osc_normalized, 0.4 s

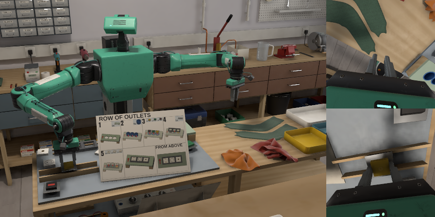R 599 -459 66, 0 0 -100, -9 -100 0, 43. L 517 500 212, 0 -1 -100, 30 -95 1, 20. Base. Camera 2071 -631 942, -84 37 -39, 41 91 0

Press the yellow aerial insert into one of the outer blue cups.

[-0.275, 0.211, 0.321, -0.013, 0.001, 0.001, 0.43, -0.003, 0.000, 0.002, 0.000, 0.000, 0.000, 0.64, 0.000, 0.000, 0.000]
